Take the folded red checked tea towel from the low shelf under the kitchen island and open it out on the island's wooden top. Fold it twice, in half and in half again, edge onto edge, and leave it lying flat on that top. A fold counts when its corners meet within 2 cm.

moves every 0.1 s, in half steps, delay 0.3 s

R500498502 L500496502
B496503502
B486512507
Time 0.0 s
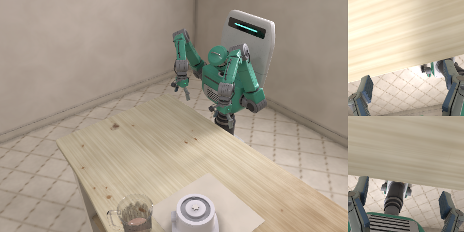C536 R507762675500600500442500581116e508694759 L566762601500600500442500581116e595690679

B474522512
B464531517
B460534519
B462532518
B471525514
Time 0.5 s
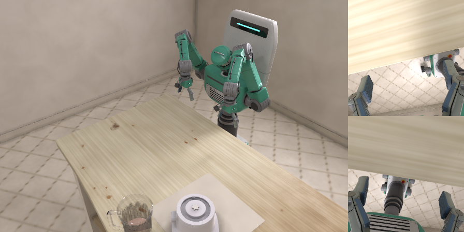C536 R513763674501600500440501580116e514694757 L573762601501600500440501580116e602690679

B483513508
hold
hold
hold
hold
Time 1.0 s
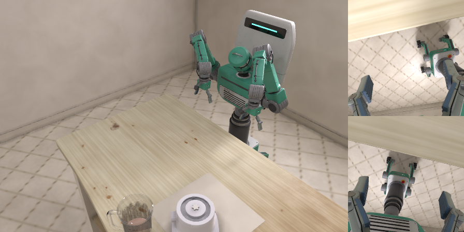C536 R542762666499600501436499577116e534694751 L605763597499600501436499577116e626689677

hold
hold
hold
hold
R501496504
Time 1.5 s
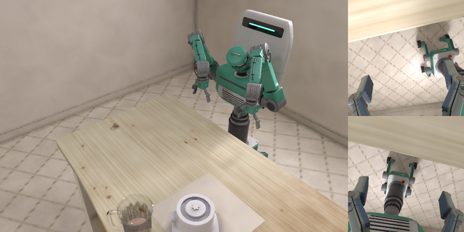C536 R539762668500600500436500577116e533694752 L602762599500600500436500577116e626690678

hold
R500500502 L500498502
R500508502e497512496 L500508502e497512496
R500524502e497530496 L500524502e497528496
R501542504e497544496 L501540504e497542496
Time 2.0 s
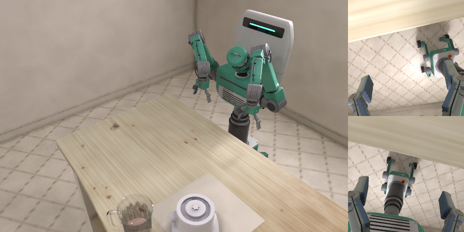C536 R540762667500600500436500577116e534694751 L603762598500600500436500577116e626690678

R501552504e497548496 L501550504e497546495
R500550502e499546496 L500548502e497546495
R500544502e499546496 L500544502e497544495
R500538502e500544498 L500540502e497544496
R501534504e498544498 L500534502e498544498
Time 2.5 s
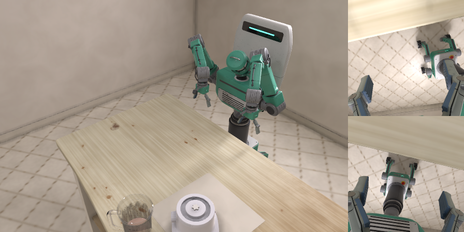C536 R540772667500600500436500577116e533702751 L603772598500600500436500577116e626697678

R498522502e500538500 L500520502e500538500
Re500522498
hold
R503496504
hold
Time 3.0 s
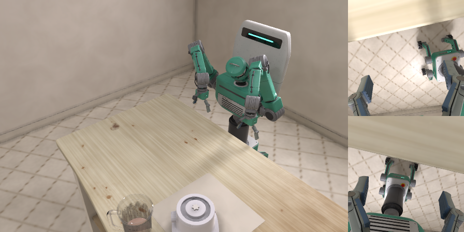C536 R539781667500600500436500577116e534712751 L603781598500600500436500577116e626708678

hold
R507524535500502500494 L514538507500502500494
R514552569500502500488 L527578513500502500488
R512566579500504500500 L530594518500502500500e506496480
R506568568498504500482 L523586520498504500482e511492475
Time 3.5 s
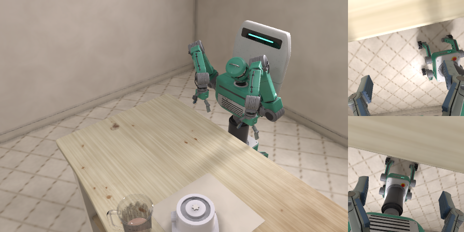C536 R540781668500600500436500577116e534713751 L603781598500600500436500577116e626708678

R501570555 L514580526e510494478
R498574547500502500495 L503576536500502500495e510496481
R494574540 L492568551500502500500e501500496
R493576536502502500495 L482564563500502500495e488504511
R494578532 L472562573e486504513
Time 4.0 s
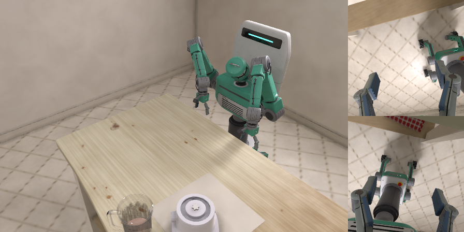C536 R542799685500600499438500578094e532710762 L608804603500600500438500579094e628707674

R494580530500502500495 L467562578500502500495e496502499
R493580526 L463562577e504498479
R492578522500502500495 L461564576500502502495e500498461
R493578518500502500500 L459566568500502502500e489504447
R493576516498502500495 L460568561500502502495e472514443
